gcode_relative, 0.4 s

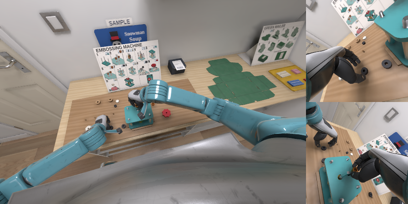R 394 -4 160, 3 2 -100, 81 59 4, 12, tips 15 35 123, 24 62 125, 5 62 124. L 365 184 50, 5 1 -100, -97 -24 -5, 40, tips 15 -19 124, 24 -74 125, 6 -74 125. Base. Camera 112 -17 623, 52 -13 -85, -24 -97 0

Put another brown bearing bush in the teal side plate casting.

T1 G91 G1 X-0.3 Y0.6 Z-4.9 A0.0 B0.0 C0.0 S0.0
T2 G91 G1 X0.0 Y0.0 Z0.0 A0.0 B0.0 C0.0 S39.8
